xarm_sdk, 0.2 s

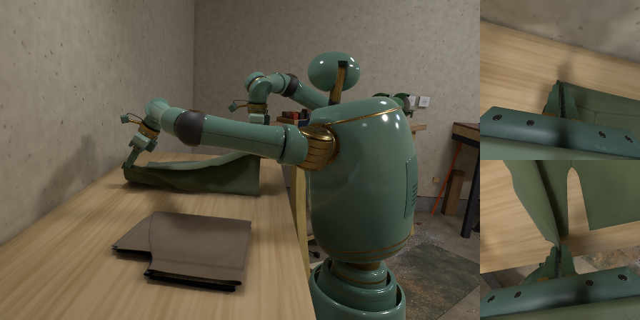R 387 86 961, -1 0 -100, 50 -87 0, 7. L 730 337 890, 43 25 -87, 50 -86 0, 7. Base. Camera -168 1099 1231, 50 -83 -27, -85 -53 6
right.set_servo_cartesian([386.7, 86.1, 961.2, -179.9, 0.7, 30.1])
right.set_gripper_position(55)
left.set_servo_cartesian([729.6, 337.4, 890.0, -179.8, -29.9, 30.1])
left.set_gripper_position(51)
base.move(0.0, 0.0, 0.0)

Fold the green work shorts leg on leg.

right.set_servo_cartesian([386.6, 85.7, 961.2, -179.9, 0.7, 30.1])
right.set_gripper_position(60)
left.set_servo_cartesian([726.1, 343.9, 890.2, -179.7, -29.8, 30.0])
left.set_gripper_position(57)
base.move(4.3, -6.4, 0.0)
